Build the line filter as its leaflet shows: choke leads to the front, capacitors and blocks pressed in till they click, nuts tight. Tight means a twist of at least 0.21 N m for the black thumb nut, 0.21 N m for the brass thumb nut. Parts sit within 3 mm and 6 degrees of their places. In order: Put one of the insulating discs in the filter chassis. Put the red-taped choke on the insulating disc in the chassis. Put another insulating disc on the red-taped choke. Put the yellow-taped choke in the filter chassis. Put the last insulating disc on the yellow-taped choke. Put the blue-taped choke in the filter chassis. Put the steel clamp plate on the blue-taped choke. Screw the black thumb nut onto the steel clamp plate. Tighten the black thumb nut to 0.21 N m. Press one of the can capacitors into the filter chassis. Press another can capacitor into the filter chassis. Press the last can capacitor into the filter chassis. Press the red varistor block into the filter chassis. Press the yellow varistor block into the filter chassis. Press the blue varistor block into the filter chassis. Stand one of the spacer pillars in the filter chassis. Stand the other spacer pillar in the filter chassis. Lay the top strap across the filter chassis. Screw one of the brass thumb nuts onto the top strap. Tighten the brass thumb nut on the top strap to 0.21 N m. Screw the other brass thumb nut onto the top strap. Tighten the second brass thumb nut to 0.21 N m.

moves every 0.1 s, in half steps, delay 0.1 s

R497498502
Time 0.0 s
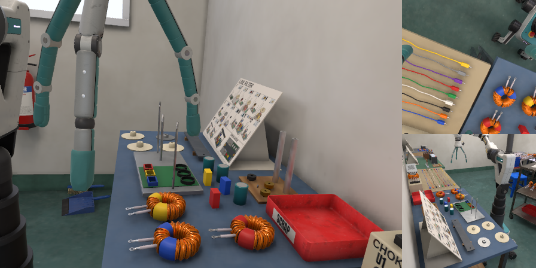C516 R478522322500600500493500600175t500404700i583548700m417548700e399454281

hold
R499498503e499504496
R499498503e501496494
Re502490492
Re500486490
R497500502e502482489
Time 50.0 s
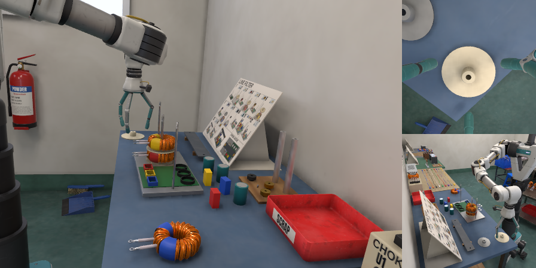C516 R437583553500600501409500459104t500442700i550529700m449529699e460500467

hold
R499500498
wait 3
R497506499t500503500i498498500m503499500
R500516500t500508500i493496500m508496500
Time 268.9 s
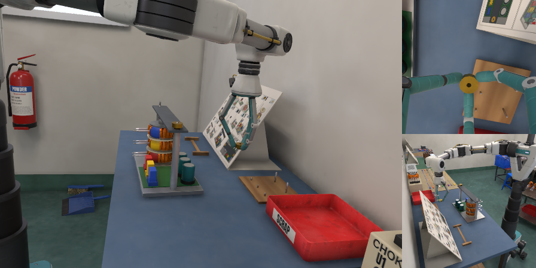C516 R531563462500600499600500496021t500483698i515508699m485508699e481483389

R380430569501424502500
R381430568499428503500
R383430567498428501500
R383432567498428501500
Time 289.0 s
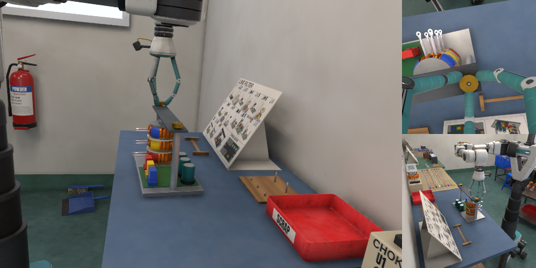C516 R470544499500600499553500585023t500483701i516509700m485510701e484476412

R497498502500638500500t500516493i480490491m518487491
R497498502500638500500t500517493i479489491m519486491
R497496502500638500500
R497496502500640500500i481489492
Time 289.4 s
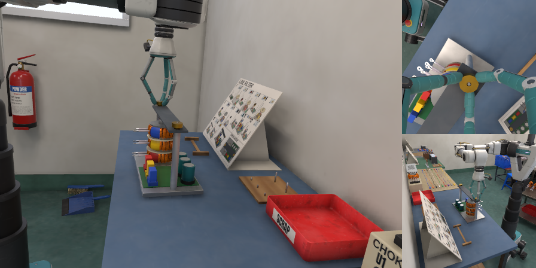C516 R470545499499600499598501522021t500483699i515509699m486509699e484477412

R497496502499640498500m518486492
R497496502499640498500e501496497
R497496502499638498500
R497496502502638499500
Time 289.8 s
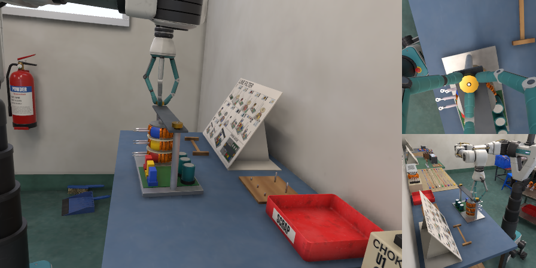C516 R470545499499600499589500454021t500484698i514509698m486509699e484478412

R496496501502640499500
R497496499500640500500
R498496501500640500500
R498496501500638500500
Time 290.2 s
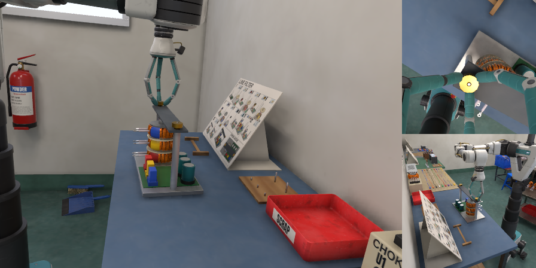C516 R470545499499600500519500402021t500484698i514509698m486509699e484478412

R497496499500638500500i482488492m518485492
R497496499500640500500
R498498501500640500500
R498498501499640498500
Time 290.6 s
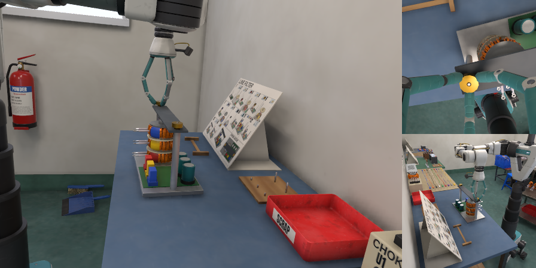C516 R470545499499600501443500418021t500484698i515509698m486509699e484479412

R498496501499638498500e501500497
R498496501500638500500m517484491
R498496501500640500500
R498496501500640500500
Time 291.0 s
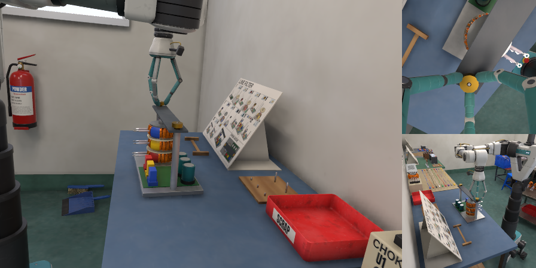C516 R470545499500600501402500483021t500484698i515509698m485509699e484480412

R498496501500640500500
R497496502500640500500
R497496502500638500500
R497496502500638500500e500500500
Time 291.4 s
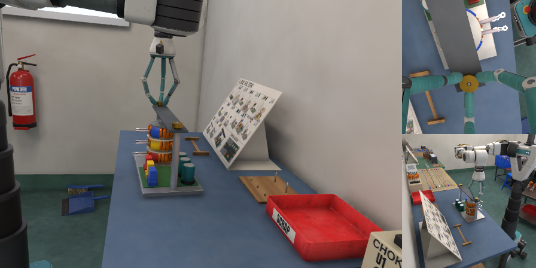C516 R470545499500600501419500559021t500483698i515509698m486509698e484481412

R497496502500632500500
R497496502500596500500
Rt500516495m516484492
R497496502500520500500
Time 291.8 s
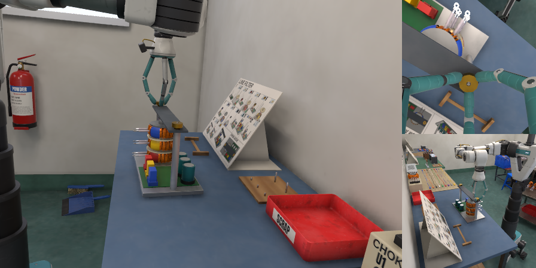C516 R470545499501600500469500595021t500483698i515508698m486508698e484481412

hold
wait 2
Rt500508498i491494497m509493497
R497498499500496500500t500499500i500500501m500500501
R497498499500476500500i501500500m499500500
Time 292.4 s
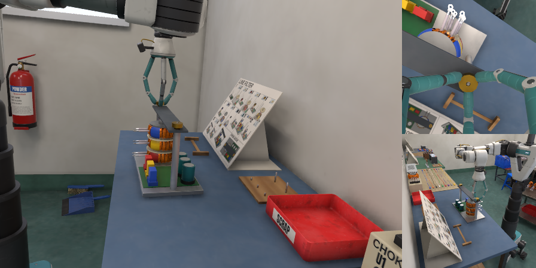C516 R470545500500600500478500597021t500482699i515508698m485508698e484481412

R497498499500450500500t500499500i501501500m499501500
R497500499500414500500t500499500i501501499m498501499
R497500499500386500500t500498500i502500500
R498500501500368500500
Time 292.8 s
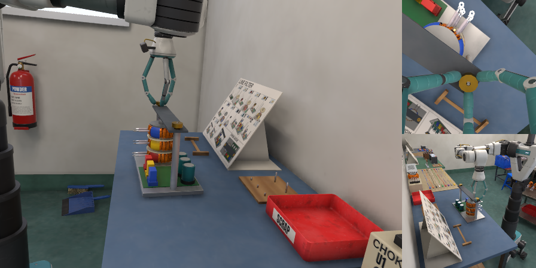C516 R470545499500600500455500589026t500480699i517510699m483509699e484481412

R498498501500360500500i501500500
R496498501499358498500t500499500i502501500m499501501
R496498501501356497500
R496498501502356499500i501501500
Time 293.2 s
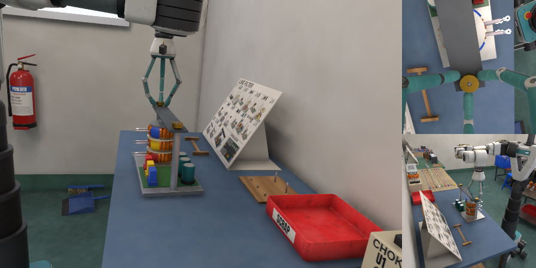C516 R470545499500600500406500533030t500478699i518510699m482510699e484481412

R497496499500356500500t500499500m499501500
R497496499500356500500e500492493
R498496501500356500500i501501500m499501500
R498498501500356500500
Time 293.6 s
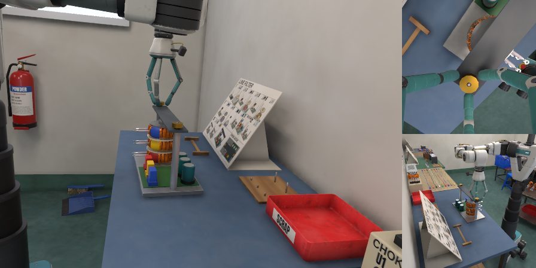C516 R470545499500600501412500453032t500477699i519511699m480511699e484480412

R498500501500356500500
R498498501500356500500
R498498501500356500500
R497498499500356500500
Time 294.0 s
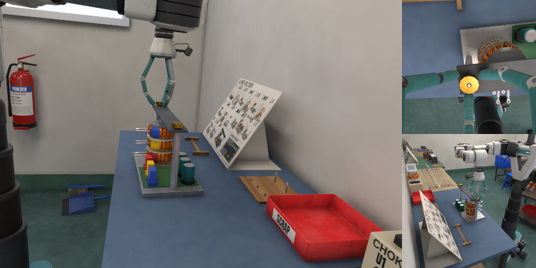C516 R470545499499600500475500403034t500477699i520512699m480511699e484479412

R497498499502356499500
R497498499502356499500
R497496502500356500500
R497496502500356500500
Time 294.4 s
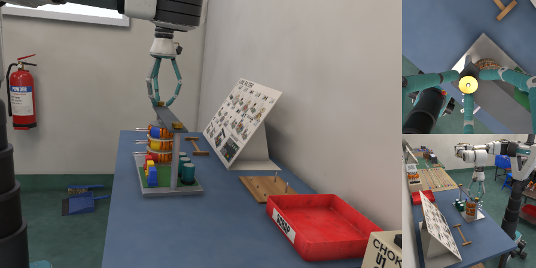C516 R470545499499600500554500416034t500477699i520512699m480511699e484479412

R497496502500356500500e501492494
R496498501500356500500
R496498501500356500500
R496498501500356500500
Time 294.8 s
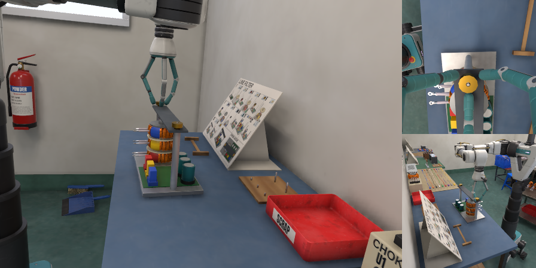C516 R470545499500600499599500483034t500477699i520512699m480511699e484477412

R498498501500356500500
R498498501500356500500
R497498499500356500500
R497498499500356500500
